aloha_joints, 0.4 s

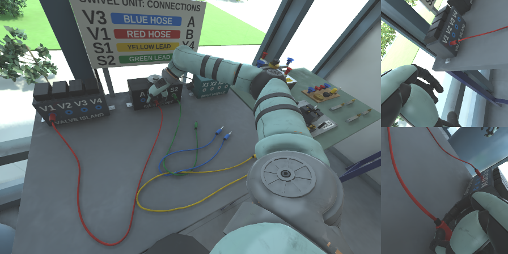R joints 69 79 -58 82 144 -73 -48, 564 -334 43, 7 -1 -100, 24 97 0, 1, tips 16 28 90, 15 47 92, 6 37 53. L joints 107 70 -94 82 -69 56 132, 623 216 131, 0 0 -100, -56 83 0, 22, tips 14 -15 91, 13 -64 92, 6 -37 62. Torso joints 166. Base. Head -44 39. Camera 172 -60 458, 40 -54 -74, -68 -72 16
[1.867, 1.224, -1.636, 1.432, -1.204, 0.984, 2.299, 0.28, 0.014, -0.015, 0.091, 0.013, -0.064, 0.092, 0.006, -0.037, 0.062, 1.199, 1.380, -1.020, 1.435, 2.506, -1.276, -0.844, 0.02, 0.016, 0.028, 0.090, 0.015, 0.047, 0.092, 0.006, 0.037, 0.053, 0.166, 0.000, 0.000, 0.000, -0.773, 0.677]

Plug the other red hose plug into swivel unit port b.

[1.865, 1.219, -1.636, 1.424, -1.202, 0.987, 2.295, 0.28, 0.014, -0.015, 0.091, 0.013, -0.064, 0.091, 0.006, -0.037, 0.062, 1.214, 1.323, -1.002, 1.337, 2.534, -1.363, -0.941, 0.00, 0.019, 0.051, 0.075, 0.021, 0.024, 0.071, 0.006, 0.038, 0.052, 0.166, 0.000, 0.000, 0.000, -0.772, 0.678]
